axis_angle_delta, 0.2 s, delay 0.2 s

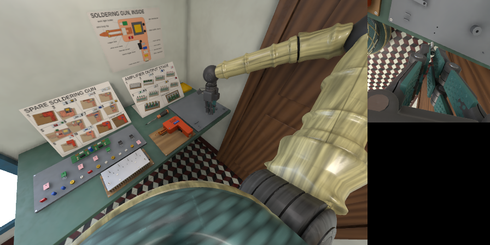R 575 -453 935, -14 -7 -99, 38 -93 1, 8. Base. Head -27 47. Camera 122 -37 1455, 61 -30 -73, -45 -89 0

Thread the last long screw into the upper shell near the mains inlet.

position: -2.6 10.0 -0.3; rotation: 0.02 0.01 1.00 12.9; gripper: 0.6
base: 0.0 0.0 0.0
head: 0.1 0.0
